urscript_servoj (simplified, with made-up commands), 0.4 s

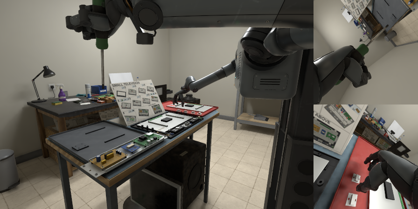R joints -9 85 -21 101 37 -40 70, 506 -564 64, 3 -1 -100, 85 -53 3, 64, tips 17 2 124, 28 92 125, 6 73 119, -13 40 67. L joints 120 144 -121 116 -43 21 40, 514 492 453, 88 45 -12, -44 89 13, 0, tips 23 -36 94, 25 -44 66, 6 -38 65, -13 -38 60. Torso joints 729. Base. Camera 202 795 370, 34 -92 -22, -94 -34 -1
right: servoj([-0.1570, 1.4750, -0.3605, 1.7564, 0.6454, -0.6932, 1.2304])
right: rq_move(85)
right: set_thumb([0.017, 0.002, 0.124])
right: set_index([0.028, 0.092, 0.125])
right: set_middle([0.006, 0.073, 0.119])
right: set_ring([-0.013, 0.040, 0.067])
left: servoj([2.0865, 2.5093, -2.1051, 2.0236, -0.7566, 0.3658, 0.6952])
left: rq_move(255)
left: set_thumb([0.023, -0.036, 0.094])
left: set_index([0.025, -0.044, 0.066])
left: set_middle([0.006, -0.038, 0.065])
left: set_ring([-0.013, -0.038, 0.060])
set_torso([0.729])
set_base([0.000, 0.000, 0.0000])

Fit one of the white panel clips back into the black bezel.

right: rq_move(67)
right: set_thumb([0.017, -0.013, 0.122])
right: set_index([0.029, 0.105, 0.124])
right: set_middle([0.006, 0.044, 0.079])
left: servoj([2.0842, 2.5084, -2.1024, 2.0234, -0.7567, 0.3668, 0.6980])
left: set_index([0.025, -0.045, 0.064])
left: set_middle([0.006, -0.037, 0.060])
set_base([0.000, 0.000, 0.0001])
